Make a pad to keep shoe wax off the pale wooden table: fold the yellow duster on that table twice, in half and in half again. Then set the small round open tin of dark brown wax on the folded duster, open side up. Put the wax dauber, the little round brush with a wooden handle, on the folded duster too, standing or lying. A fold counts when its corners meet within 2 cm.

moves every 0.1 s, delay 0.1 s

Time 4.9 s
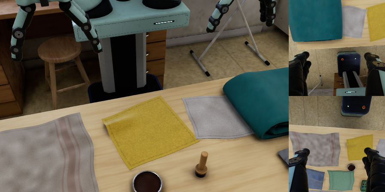C542 R450587392500600500596500527153t500408677i515590678m485590678e426515477 L571598442500600500404500473153t500592677i515409678m485409678e569507529

hold
R503502500500502500500t500504500i500497500m500497500 L497502500499503499500t500496500i500504500m500504500
R508506500500506500500t500507500i500493500m500493500 L492505501497507497500t500493500i500508500m500508500
R512510500500509500500t500510500i500490500m500490500 L487508502496511495500t500490500i500510500m500510500
R516513501500511500500t500510500i500490500m500490500 L484510502495514494500t500490500i500510500m500510500
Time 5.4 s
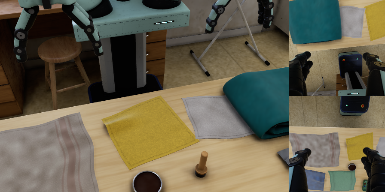C542 R452589392500600500598500521149t500414677i515585679m485585679e427515477 L569599443503600497402502480148t500586677i515416678m485416678e569507530

R518515501500513500500t500509500i500490500m500490500 L483512502494515494500t500491500i500510500m500510500
R518516500500514500500t500507499i500490499m500490499 L483512502493516494500t500493500i500510500m500510500
R519516500499515499500t500506499i500490499m500490499 L483512503493516493500t500494500i500511500m500511500
R520516500499515499500t500506500i500490500m500490500 L482512502494516493500t500494500i500511500m500511500
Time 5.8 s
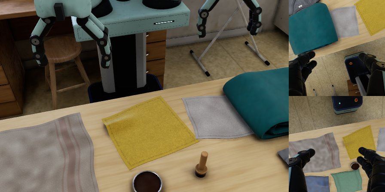C542 R460595392500600500600500502124t500425677i515571678m485571678e431516475 L563604443510599487401511502125t500575677i515428678m485428678e567504534

R519515501500514500500t500507500i500490500m500490500 L482512502494516493500t500493500i500511500m500511500
R519516500500514500500t500508500i500489500m500489500 L482512502494516494500t500493500i500511500m500511500
R519516500500514500500t500508500i500488500m500488500 L483512503493516494500t500492500i500511500m500511500
R519515501500514499500t500508500i500488500m500488500 L483512503493516493500t500492500i500511500m500511500
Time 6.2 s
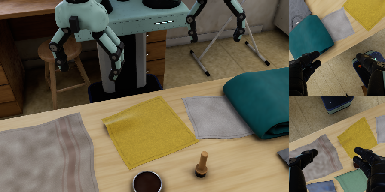C542 R469603392500600500597500477100t500435677i515557678m485557678e437519473 L554610444516595473406523526100t500566677i515444678m485444678e564502538

R519516500499514499500t500508500i500490500m500490500 L483512502494516493500t500491500i500510500m500510500
R519516500499515500500t500509500i500495500m500495500 L483513502494516494500t500491500i500505500m500505500
R519516500500514500500t500509500i500496500m500496500 L483513502494517494500t500491500i500504500m500504500
R520515500500514500500t500509500i500498500m500498500 L483512503493517493500t500491500
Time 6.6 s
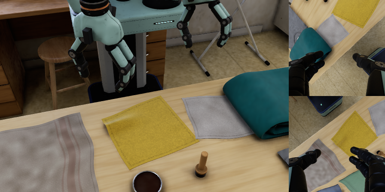C542 R477610392500600500590500457081t500445677i515548678m485548678e443521472 L547615444517590461418535545081t500555677i515452678m485452678e562501539

R519516500499514499500t500501500i500496500m500496500 L483512503493516493500t500500499i500504500m500504500
R519516500499514499500t500508499i500491499m500491499 L483513503494516494500t500492499i500509499m500509499
R519516501500514500500t500502500i500500501m500500501 L483513502494516494500t500498500i500500499m500500499
R520515500500515500500t500506500i500499500m500499500 L483513502494516494500t500496500i500501500m500501500
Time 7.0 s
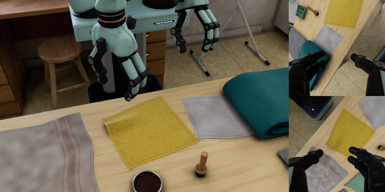C542 R485616392501600500581499441069t500451676i515542678m485542678e447524471 L540620445515585450433546558069t500550676i515458678m485458678e559500538

R519516500500514500500t500500501i500504500m500504500 L483512502494516494500i500495500m500495500
R517515500499513500500i500503500m500503500 L485512502494515493500
R518515501499513499500t500499500 L485512502494515493500
R519515500500514499500 L484512502494516494500e507508486
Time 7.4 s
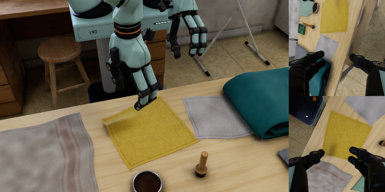C542 R493623392500600499567499426071t500452677i515546678m485546678e454528469 L533625446511579440452557567071t500548677i515454678m485454678e556501535

R518515500500514500500 L484512502494516494500e511510484
R517514500500512500500 L485511501493515494500
R514511501499510499500 L486510501494514495500
R510508500499508499500 L489507501496511496500
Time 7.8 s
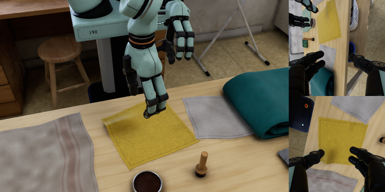C542 R500629392500600499551499414072t500452677i515546678m485546678e460532468 L526630446503573432473567570072t500548677i515453678m485453678e558504528

R506505500500505500500 L493505501497507498500
R503502500500502500500
hold
hold
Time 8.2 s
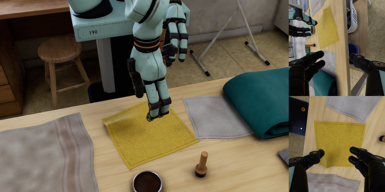C542 R502631392501600499546499411072t500452677i515546678m485546678e463534468 L524632446499570429481570569072t500548677i515453678m485453678e559506524

hold
R499513500
R497527501501499500500
R495535501
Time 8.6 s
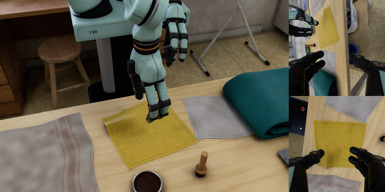C542 R502634392501600499546499411072t500452677i515547678m485547678e463534467 L524632446499570429481570569072t500548677i515453678m485453678e560506524

R495533500
R497528501500499501500
R498520500
R499516500
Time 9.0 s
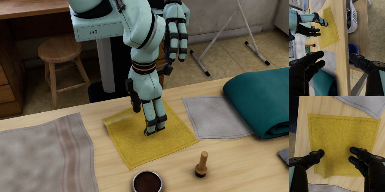C542 R500647392500600500547500412072t500452677i515547678m485547678e464539464 L524632446499570429481570569072t500548677i515453678m485453678e559506525

R499513500
R500508500
hold
hold
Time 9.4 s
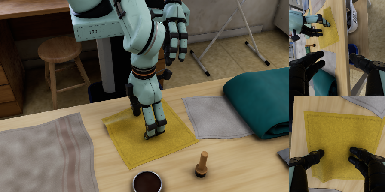C542 R500650392500600500547500412072t500452676i515546678m485546678e464541463 L524632447499570429481570569072t500548677i515453678m485453678e559506524

R495505513501505500500i500501500
R491505525501509500500m500501500
R489504532500511500500
R489504533500511500500t500497501
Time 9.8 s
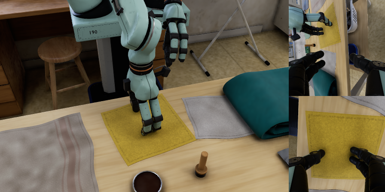C542 R498650400500600499538499408071t500455676i515548678m485548678e463534467 L524632446499570429481570569072t500548677i515453678m485453678e560507524

R489504530501511500500i500499500m500498500
R491504526501509500500t500495501e502485514
R494504517t500495501e503491510
R498504508500502501500t500495501i500499500m500498500e502497503
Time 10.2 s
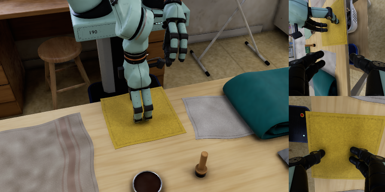C542 R495650410501600500527500404072t500454676i515547678m485548678e462527473 L524632446499570429481570569072t500548677i515453678m485453678e560507524

Rt500495501e501501500
Rm500498500
hold
R499505502t500496500i500499500 L500500499
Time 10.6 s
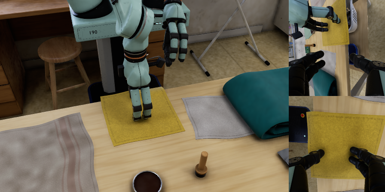C542 R494650410500600500526500404073t500452677i515547678m485547678e462527473 L524632446499570429481570569072t500548677i515453678m485453678e560507525

R498505504 L497505498
R498504506 L495509497
R498503505m500498500 L493512495
R499502503 L492513495
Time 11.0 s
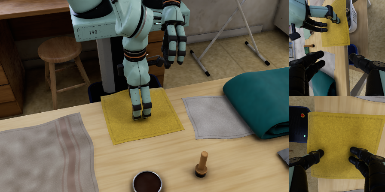C542 R494650411500600500526500404074t500450677i515547678m485547678e462526474 L522635445499570429481570569072t500548677i515453678m485453678e558509520

R499498502t500499500 L492514495
R499493501t500504500i500497500m500497500 L491515495
R499485500t500508500i500495500m500496500 L491515495500499500500e488510481
R498481500499500499500t500502500i500501500m500501500 L491514495
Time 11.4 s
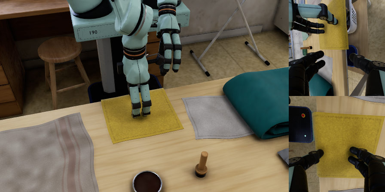C542 R494648412500600500526500403071t500451677i515546678m485545678e461526474 L519641443499571429481569569072t500548677i515453678m485453678e556513514

R491486505495499497500i500502500 L492514495
R484493510490499494500m500503500 L492515496
R479497513487498492500 L492513496
R477498514486498491500 L492511496
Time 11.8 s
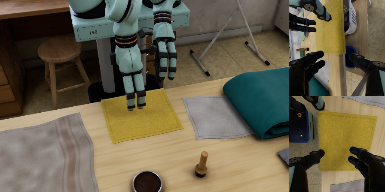C542 R489643414506599490527489404071t500453677i515546678m485546678e455518480 L516647441500571429480569569072t500548677i515453678m485453678e552517506

R477498514485498491500 L493511496
R477498514485498490500 L494512497
R476499514485498490500 L494511497
R476499513485498491500 L494509496
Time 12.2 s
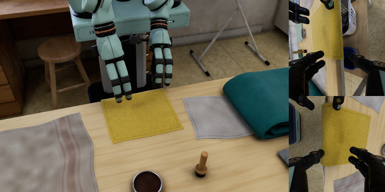C542 R479643420522592466526461412072t500452677i515546678m485546678e438507489 L512652439500570429480570569072t500548677i515453678m485453678e549523500

R477499513486498491500 L495508495
R479501512486498492500 L497507495
R483510510487499493500 L499505493e495504495
R489518508489499494500e492515476 L501503492
